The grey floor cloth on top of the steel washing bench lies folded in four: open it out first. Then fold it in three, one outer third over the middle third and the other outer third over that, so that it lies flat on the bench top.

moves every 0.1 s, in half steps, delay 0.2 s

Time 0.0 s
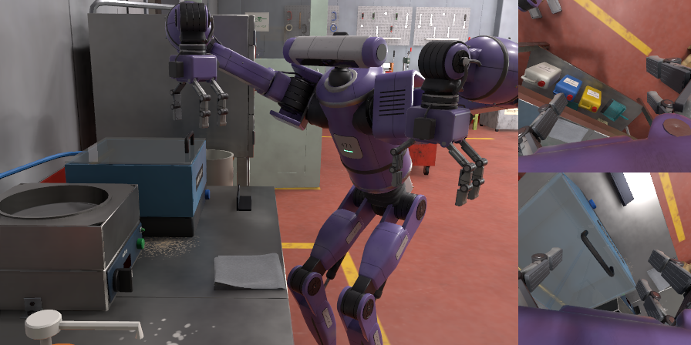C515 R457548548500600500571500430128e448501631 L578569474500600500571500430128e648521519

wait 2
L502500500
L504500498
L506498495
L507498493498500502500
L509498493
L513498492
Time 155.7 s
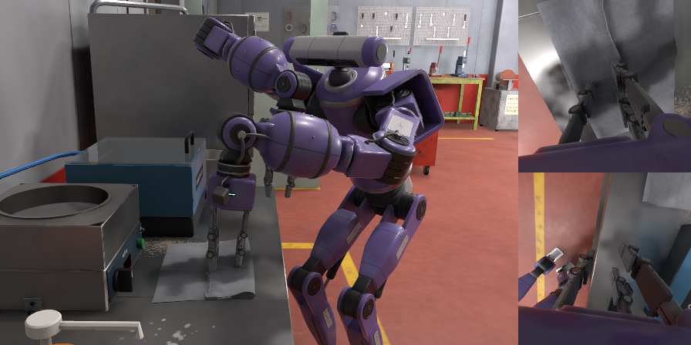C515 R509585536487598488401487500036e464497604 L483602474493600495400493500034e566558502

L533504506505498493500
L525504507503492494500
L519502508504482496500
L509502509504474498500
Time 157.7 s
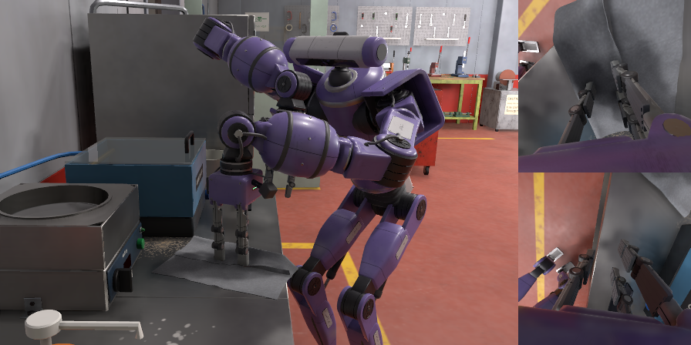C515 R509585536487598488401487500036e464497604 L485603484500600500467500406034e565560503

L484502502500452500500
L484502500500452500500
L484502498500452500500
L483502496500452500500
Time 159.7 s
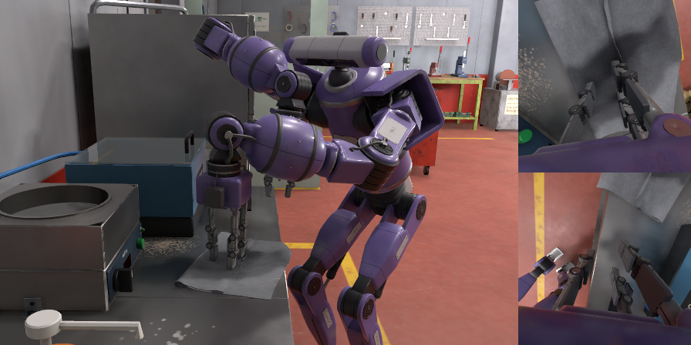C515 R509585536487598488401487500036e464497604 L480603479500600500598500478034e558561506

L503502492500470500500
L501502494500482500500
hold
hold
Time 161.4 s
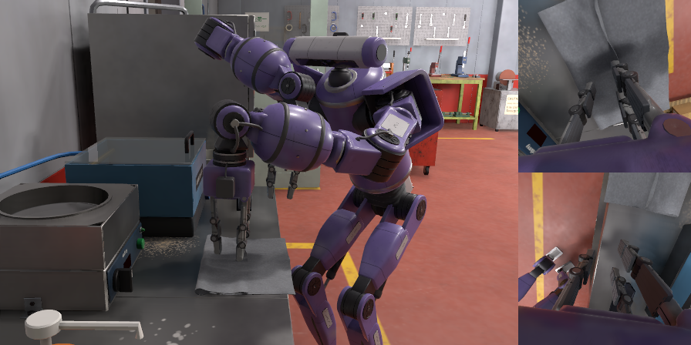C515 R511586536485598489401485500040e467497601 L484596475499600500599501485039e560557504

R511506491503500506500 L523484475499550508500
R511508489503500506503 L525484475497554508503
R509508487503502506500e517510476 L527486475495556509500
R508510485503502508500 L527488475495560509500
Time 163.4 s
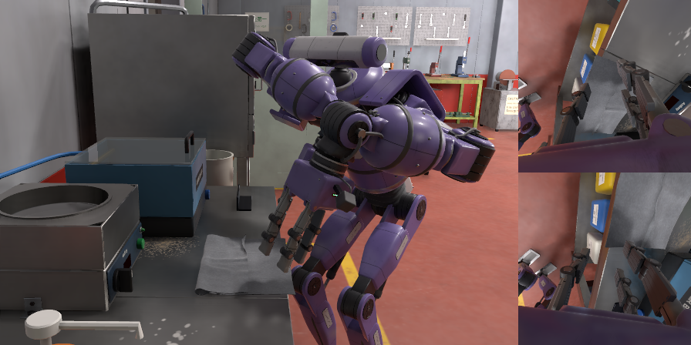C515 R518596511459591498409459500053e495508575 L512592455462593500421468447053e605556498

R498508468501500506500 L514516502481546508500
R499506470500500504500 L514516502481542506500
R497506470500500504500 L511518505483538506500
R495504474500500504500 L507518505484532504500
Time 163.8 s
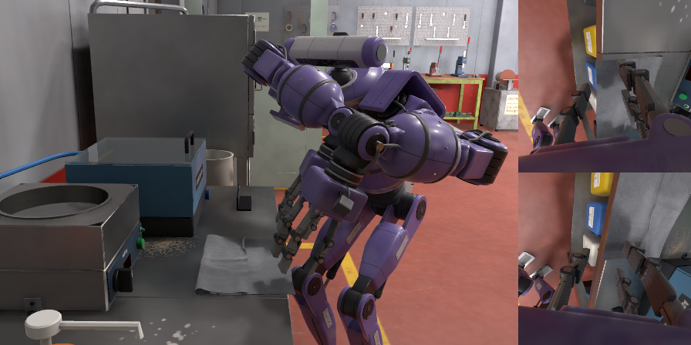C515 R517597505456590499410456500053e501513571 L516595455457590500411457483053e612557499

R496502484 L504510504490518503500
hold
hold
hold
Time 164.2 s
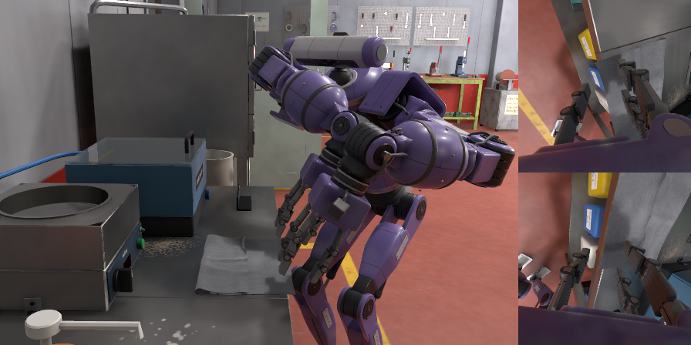C515 R516598501455589500411455500053e504516570 L517598456455589500411455500053e615558500

R498514500 L498516500
R496528500500500500503 L496530498500500500503
R492534501 L492534499
R488526499 L488526499
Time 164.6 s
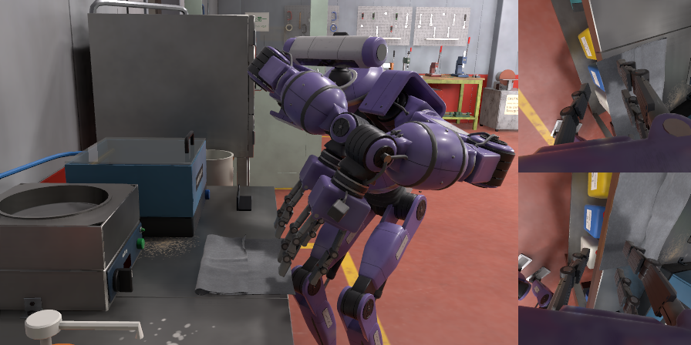C515 R516601501455589500411455500053e503517569 L516601456455589500411455500053e615560500

R482514500500500500496 L480516500
R474504499500500500486 L472504501500500500487
R472500499 L474498501
R478498501500500500475 L478498501500500500475
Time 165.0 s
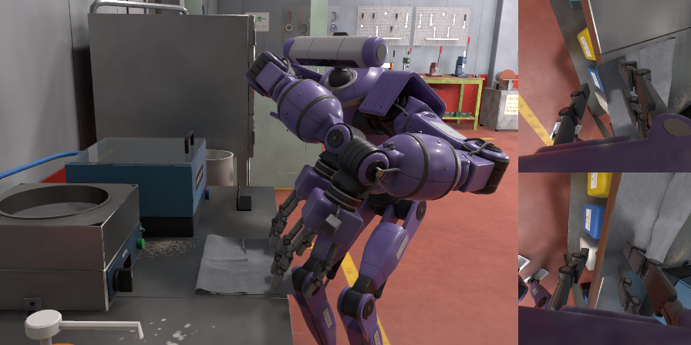C515 R512605501455589500411455500056e501519569 L512605456455589500411455500056e611562500

R490496501500500498500 L490496499500500498500
R500494500500500496484 L500494500500500496467
R504494500499500492500 L504494500501500492500
R504494500500500486493 L506494499500500486489
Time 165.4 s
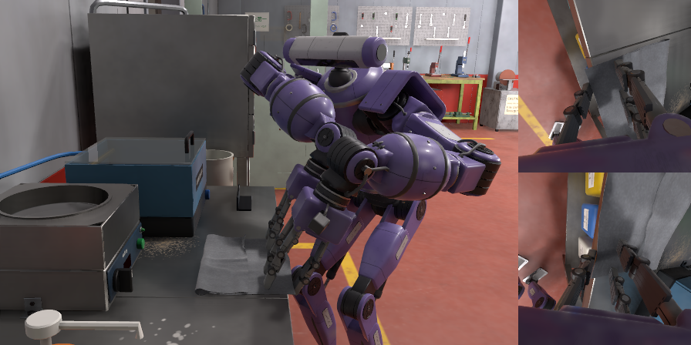C515 R509604501456590500410456500024e498519570 L509604456456590500410456500028e608563499

R502496502501500476500 L502496502499500476500
R500498500501500470496 L500498500501500470496
R498498500501500470500 L498498500501500470500
R500500500499500474497 L498500500499500474497
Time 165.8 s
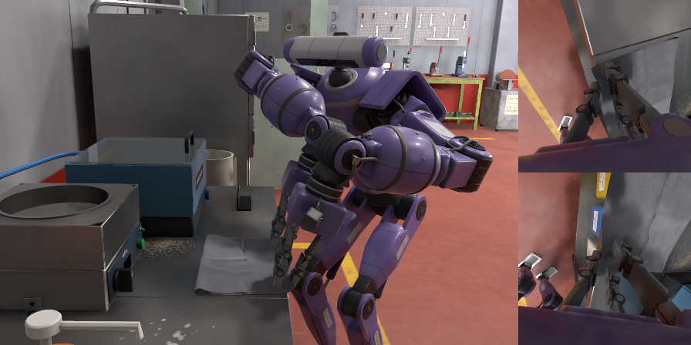C515 R510603501471596500404471499013e491519573 L510603456471596500404471500013e599560498

R500500500499500476500 L500500500499500476500
R498500500499500478495 L500500500499500478491
R496504500500500482495 L496502500500500482500
R496504498501500488500 L496504500499500488500
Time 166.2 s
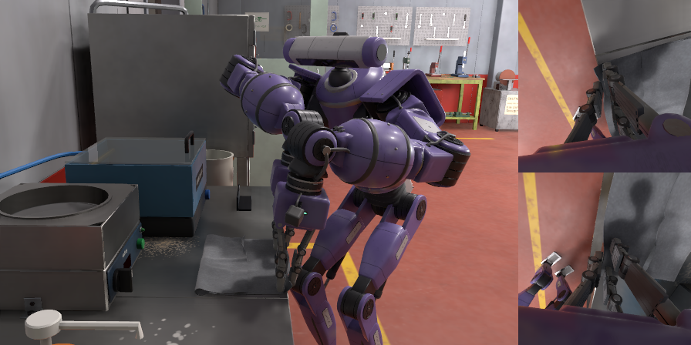C515 R510603501489599500401489499002e483522576 L510603456489599500401489500002e588557498

R494504501 L494504499499500494500
R492504501 L492504499
R490504499 L490504501
R490504499 L490502499
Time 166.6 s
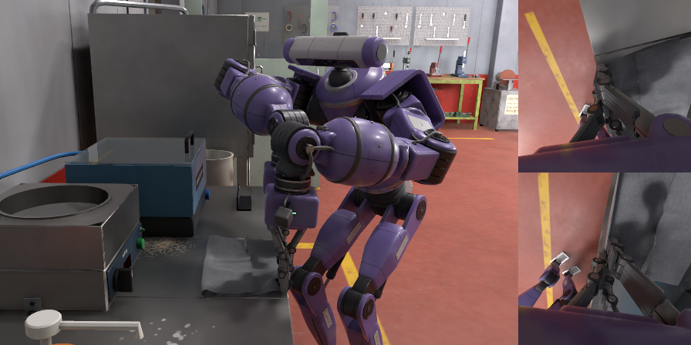C515 R508603501495600500400495499000e480524577 L509604456495600500400495500000e583557498

R494502501500500502500 L492498499500500502500
R496498500500500504500 L496494500498500504500
R496488500501500508500 L496484500499500506500
R494476501499500510500 L496476498501500508500e514486498
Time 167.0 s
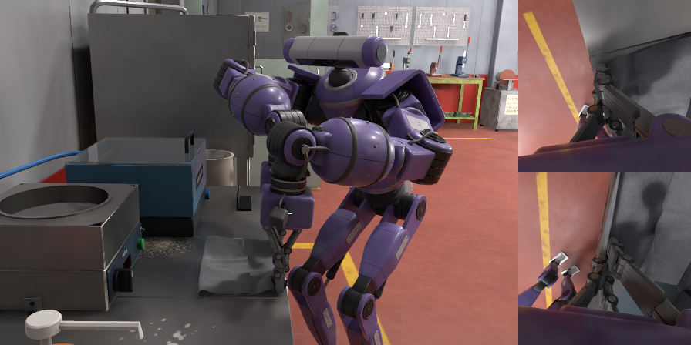C515 R507603501494600500400494499000e480524577 L507603456494600500400494500000e583557498

R494470501499500510500 L494472499501500510500
R492474501501500508500 L494474501499500510500
R496484498e512482499 L496484500
R498496498500500502500e508488499
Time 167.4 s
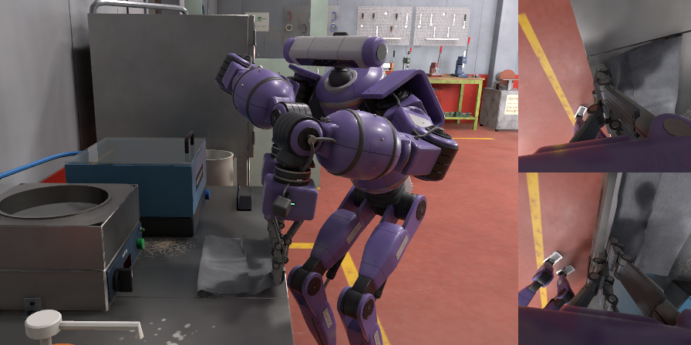C515 R506598501487599500401487499000e482519577 L506598456487599500401487500000e585554497

Re502498500
hold
hold
R500498500
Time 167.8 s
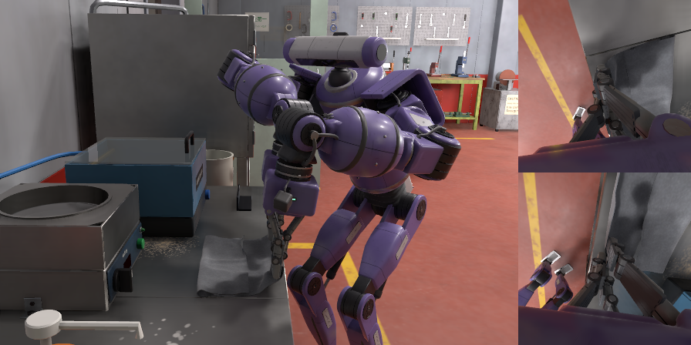C515 R505597501486599500401486499000e483518577 L506597456486599500401486500000e585554497

hold
R498498500 L498500500
R490490499498500502500 L490492499498500502500
R482478498494500505500 L482482498494500505500
R478472499494500505500 L478476501493498507500
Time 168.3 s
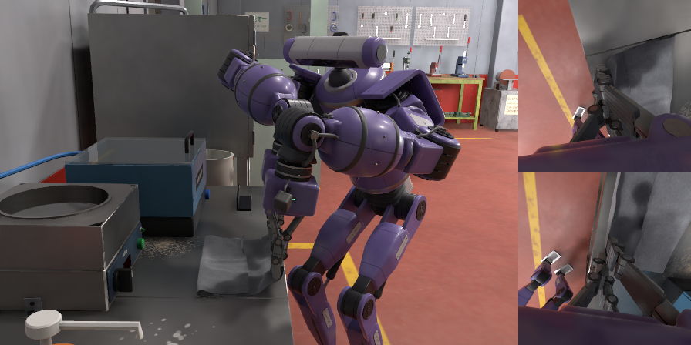C515 R505597501486599500401486499000e483517578 L505597456486599500401486500000e585554497

R476474501494500505500 L478476501495498507500
R470478497497500506500 L473480497495500509500
R463482496499500506500 L467484496497500510500
R461486496499500506500 L463486496497500510500
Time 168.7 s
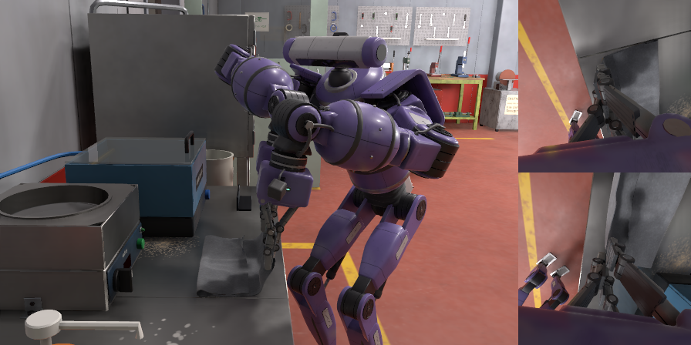C515 R500591501482598496402482500000e481514580 L501592456482598495402481500000e583553497

R459486497499500508500 L463488496497500510500
R459496497499500508500 L464498498497500510500
R461508496497500508500 L466510498497500510500
R461518496497500508500 L463516496497500508500
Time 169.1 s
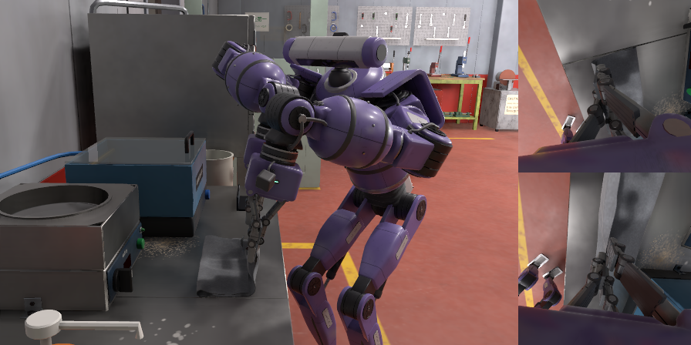C515 R491588500477597495403477500000e479513582 L493589455474596493403474500000e580553498

R459518497499500506500 L465516496497500508500
R468520498498500504500 L470518497
R476522499 L478522499498500504500
R478526499 L480524498
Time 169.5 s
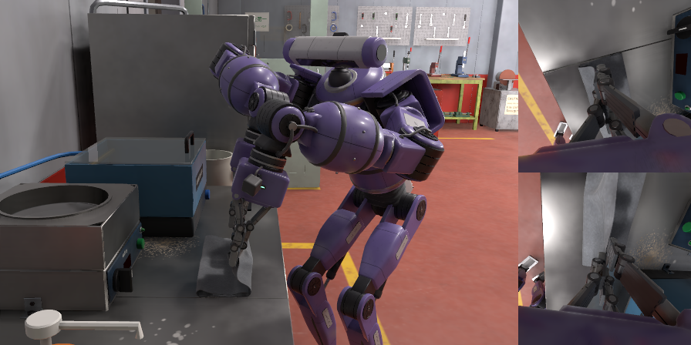C515 R483591499472596494404472501000e477515582 L485592454468594492405468501000e576556499

R478528499 L482526498
R482530498 L484528498
R486532500500500500525 L488528499500500500525
R492522499 L490520501
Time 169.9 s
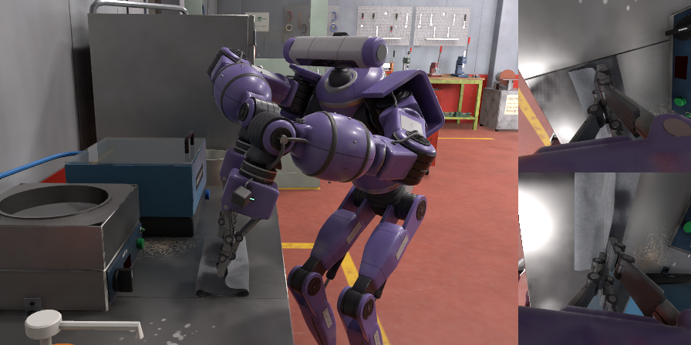C515 R478597499471596493404471501000e475518582 L481598454467594491406467501000e573558500

R492508499500500500530 L492506499500500500530
R488496499 L488496499
R484492502 L484492502
R478490501 L478492503
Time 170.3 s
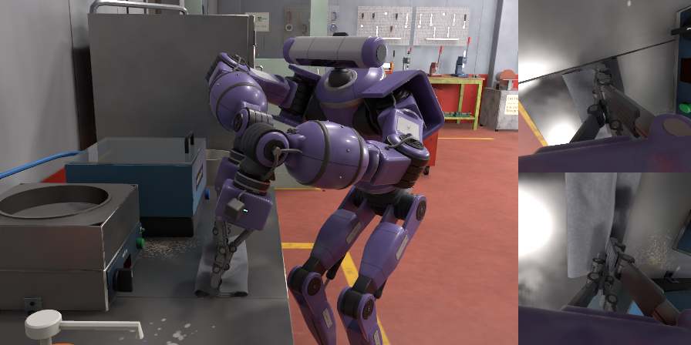C515 R476601498471596493404471501005e474520582 L478601454467594491406467501000e570559501

R472492501 L474490501
R468494500 L468490500
R468492500 L466490500
R476468499500500504500 L476470499498500502500
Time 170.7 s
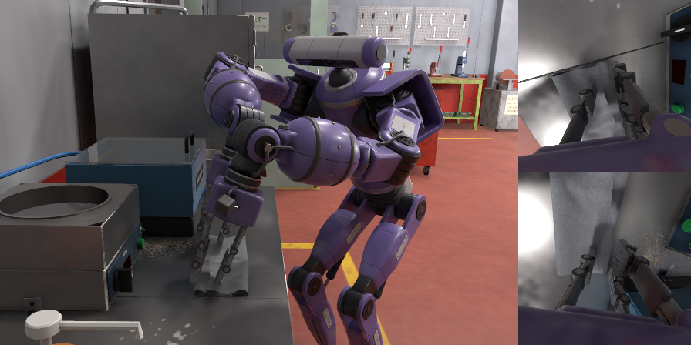C515 R470599499471596493404471501030e473520584 L473599454467594492406467501030e563557503

R490446501499500506500 L490448499497500506500
R500454500499500506500 L500454500
hold
hold
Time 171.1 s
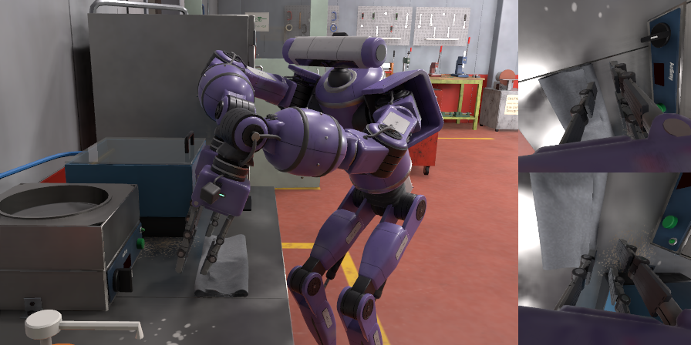C515 R466591499469595492405469501030e473516585 L469592454464593491407464502030e561553503

L498504498
hold
R502498502
L500498500
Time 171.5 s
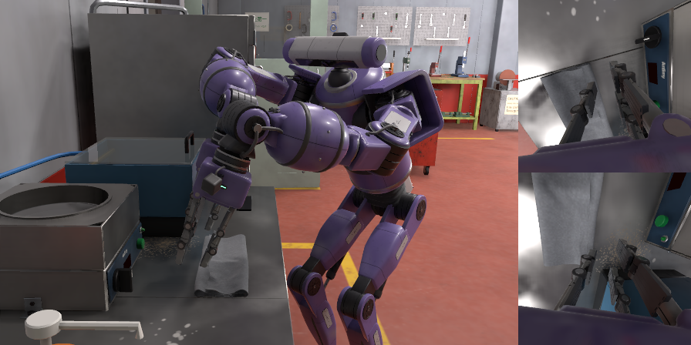C515 R466591498468595493405468501030e473516585 L469591454464593491407464502030e561553503

L500498500
R500500500
hold
hold
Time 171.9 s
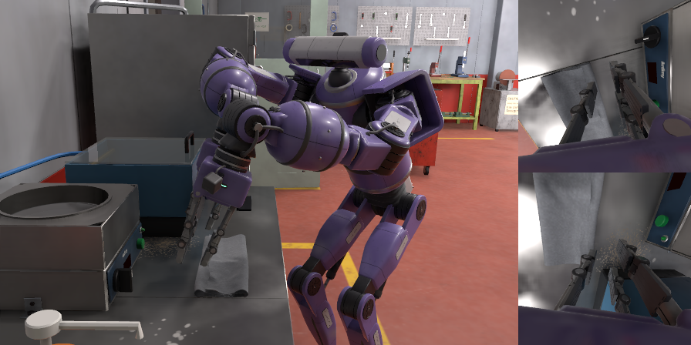C515 R466591499468595493405468501030e473516585 L469590454464593490407464502030e561553503

hold
R522486499500500498512 L522486495500500498512
R544470499500500496524 L543470491502500496524
R563460501500500496500e520468498 L559462491502500496500
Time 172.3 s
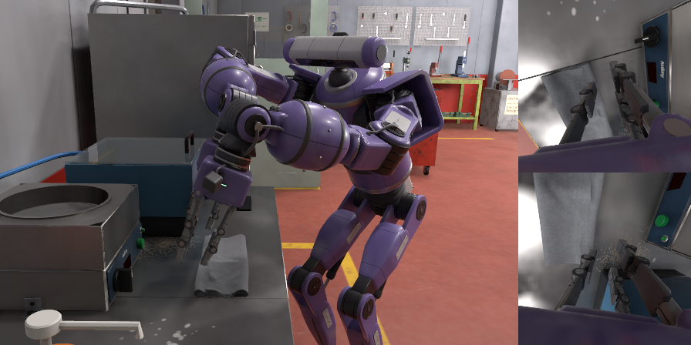C515 R468590499469595493405469501030e473516585 L471590454465593490406465502030e562553502

R571462506501500494536 L568462492501500494536
R578464511501500494500 L574466494503500494500
R582468517503500494536 L580468495503500492526
R589468520503500494500 L584470496503500492500e563480487
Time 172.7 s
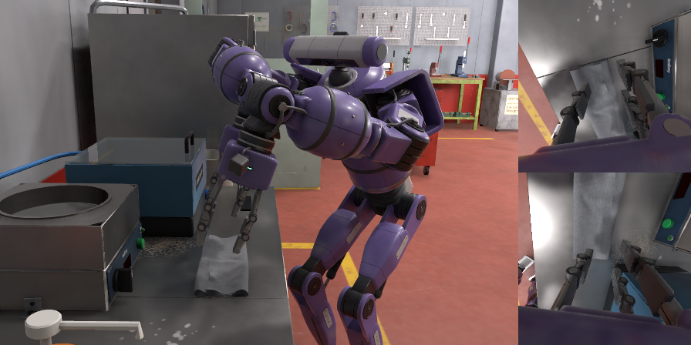C515 R483581500473596493404473501060e477509584 L485581452468594491405468501066e573549499

R591472524501500492512 L586472498503500492516
R590476526501500492500 L587478502503500492500
R584480529503500492500 L581482505503500492500
R580488529503500492500e518478500 L577488505503500492500
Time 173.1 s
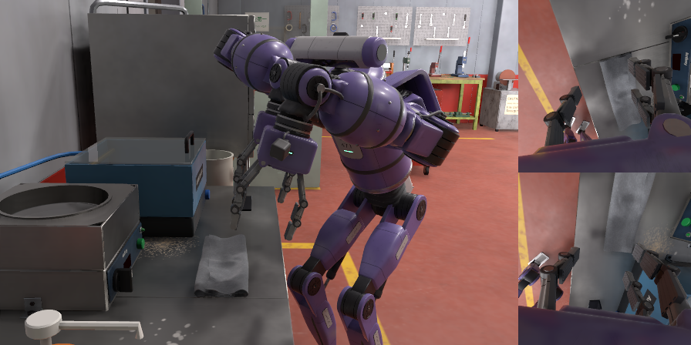C515 R502575505477597494403477501090e481503585 L503575452474596492403474501090e587546497

R574494530 L571494506503500492500
R564498531501500494500 L561498509503500494500
R549504527 L547504509
R526504515 L527504505502500498500
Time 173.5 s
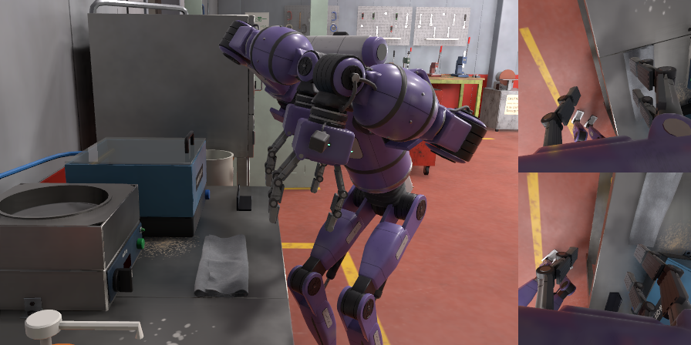C515 R519573512482598495402482500090e485499585 L519573453479598494402479500090e599544497

R511502505
hold
hold
hold
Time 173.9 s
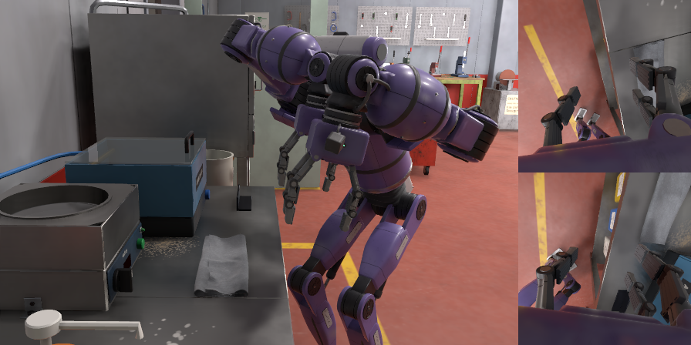C515 R522574514482598495402482500090e485499585 L522574454480598494402480500090e603544497

hold
hold
L498502498
hold
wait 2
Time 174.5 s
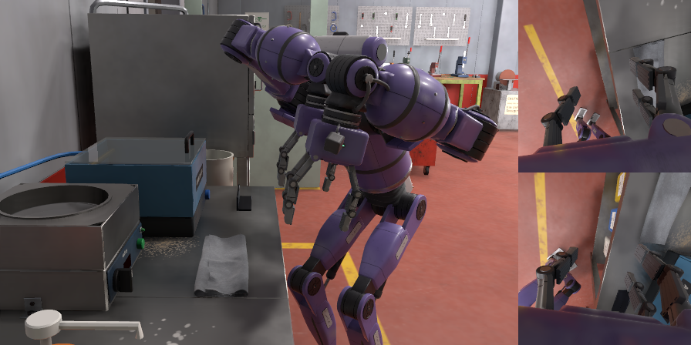C515 R522574514483598495402483500090e485499585 L522574454480598495402480500090e602544497

hold
hold
hold
hold
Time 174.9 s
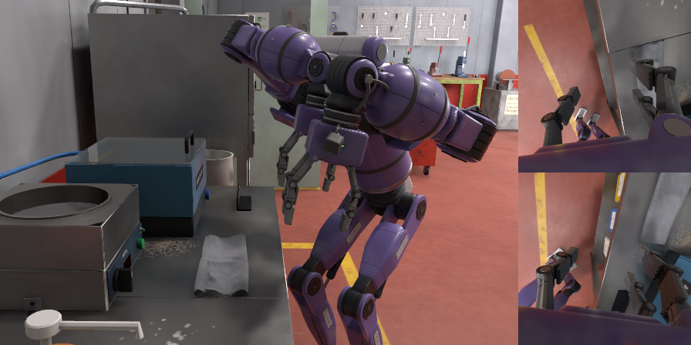C515 R522574514483598495402483500090e485499585 L522574454480598495402480500090e602544497

hold
hold
hold
hold
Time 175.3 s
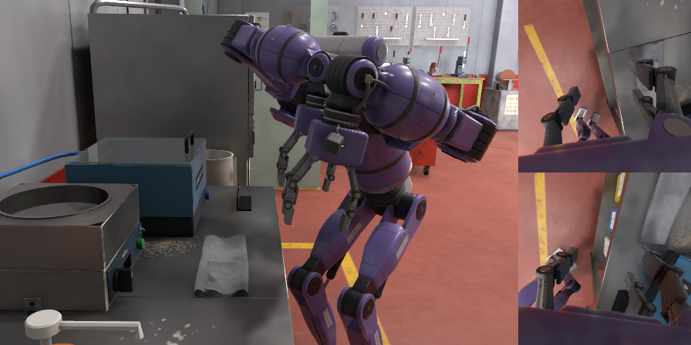C515 R522574514483598495402483500090e485499585 L522574454480598495402480500090e602544497

done
